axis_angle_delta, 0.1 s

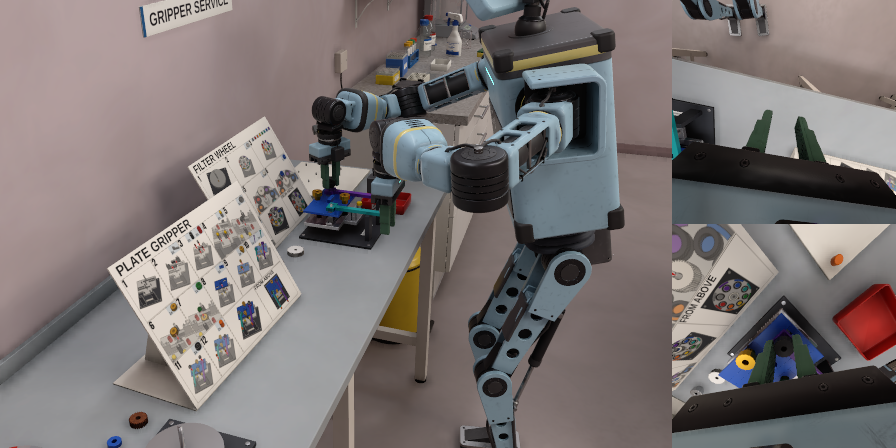R 519 -115 109, -1 0 -100, -71 -70 0, 24. L 352 272 173, 0 0 -100, 25 97 0, 33. Base. Camera 336 1596 828, 9 -89 -44, -100 -9 -1

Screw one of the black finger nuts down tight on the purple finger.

right position: 0.0 0.0 0.0; rotation: 0.00 0.00 -1.00 28.8; gripper: 0.0
left position: 0.0 0.0 0.0
